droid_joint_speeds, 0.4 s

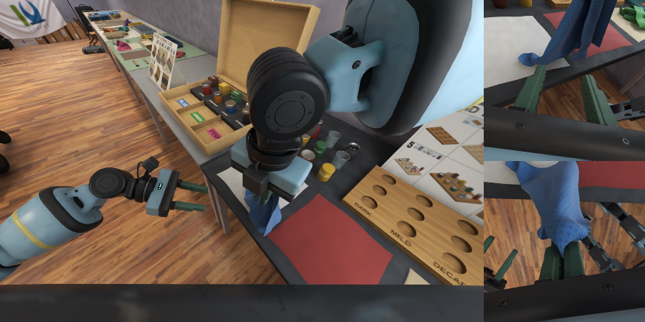R joints 151 19 -107 121 118 -71 130, 345 -40 1034, -1 0 -100, -61 -79 0, 3. L joints 52 54 -40 120 113 -51 -60, 399 109 923, 0 -93 -36, -100 0 0, 44. Torso joints 416. Base. Head 0 49. Camera 187 0 1320, 66 0 -75, 0 -100 0

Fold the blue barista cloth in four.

[0.00, 0.00, 0.00, 0.00, 0.00, 0.00, 0.00, 1.00, 0.00, 0.00, 0.00, 0.00, 0.00, 0.00, 0.00, 0.60, 0.000, 0.000, 0.000, 0.000, 0.00, 0.00]
